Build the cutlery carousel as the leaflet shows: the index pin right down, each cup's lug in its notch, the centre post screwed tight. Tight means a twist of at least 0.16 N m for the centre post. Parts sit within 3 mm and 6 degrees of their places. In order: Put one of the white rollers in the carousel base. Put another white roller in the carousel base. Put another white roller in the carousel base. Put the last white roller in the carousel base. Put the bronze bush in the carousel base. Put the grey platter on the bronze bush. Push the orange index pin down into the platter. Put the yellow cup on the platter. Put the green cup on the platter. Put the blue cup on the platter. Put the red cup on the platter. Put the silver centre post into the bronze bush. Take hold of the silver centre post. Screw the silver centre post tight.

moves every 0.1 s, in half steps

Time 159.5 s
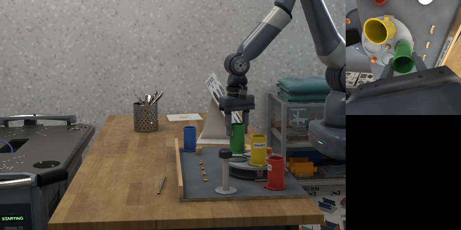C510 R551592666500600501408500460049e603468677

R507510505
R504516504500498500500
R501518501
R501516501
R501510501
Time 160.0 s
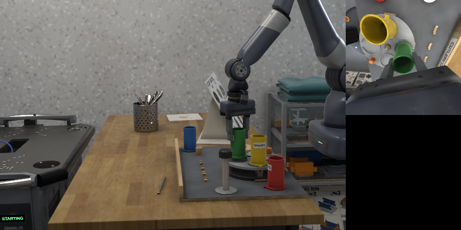C510 R551597666500600501409501459049e600470677

hold
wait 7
R500500500
R499502499
R499504499
R500504500
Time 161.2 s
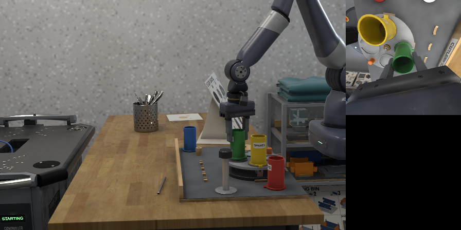C510 R551598666500600501409501459049e599470676

R503504500
R503504500
R500506500
R500506500
hold
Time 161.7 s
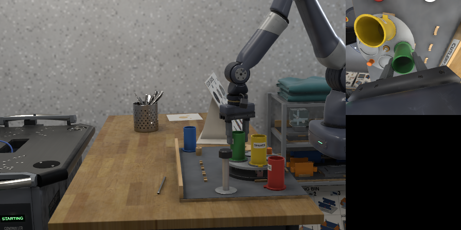C510 R551599666500600501409501459049e598471676

hold
hold
hold
R501500501500500500519
hold
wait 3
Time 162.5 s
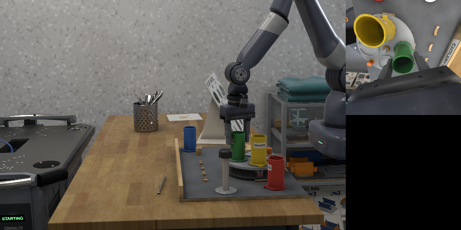C510 R551599666500600501409500459062e598471676

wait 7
R500500500
hold
hold
hold
R501484501
R501470501
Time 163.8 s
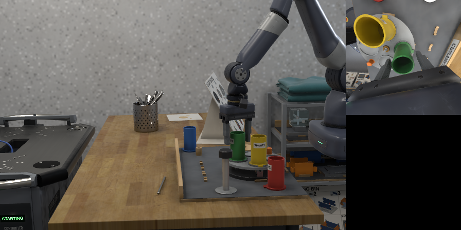C510 R551598666500600501409501459068e599471676

R501458501
R501454501
R497454508500502500500
R492460518500504500500
R483478540500508500500
